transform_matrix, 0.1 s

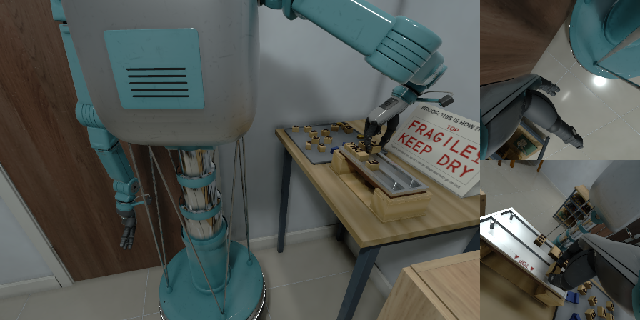R 28 -537 912, 0 -1 -100, -26 96 -1, 13, tips 15 27 124, 15 64 125, 7 45 63. L -74 279 542, -82 -3 -57, -54 -29 79, 96, tips 15 12 123, 21 -106 124, 4 -106 125. Base. Camera -648 -204 1268, 85 8 -52, 8 -100 -3
right matrix: -0.965 -0.264 0.005 0.028 -0.264 0.965 -0.007 -0.537 -0.003 -0.008 -1.000 0.912; gripper: 0.013; thumb: 0.015 0.027 0.124; index: 0.015 0.064 0.125; middle: 0.007 0.045 0.063
left matrix: 0.189 -0.541 -0.820 -0.074 -0.956 -0.292 -0.028 0.279 -0.224 0.789 -0.572 0.542; gripper: 0.096; thumb: 0.015 0.012 0.123; index: 0.021 -0.106 0.124; middle: 0.004 -0.106 0.125
base: 0.000 0.000 0.000

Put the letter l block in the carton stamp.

right matrix: -0.965 -0.263 0.005 0.028 -0.263 0.965 -0.007 -0.536 -0.003 -0.008 -1.000 0.911; gripper: 0.000; thumb: 0.016 0.041 0.121; index: 0.017 0.051 0.121; middle: 0.007 0.045 0.062
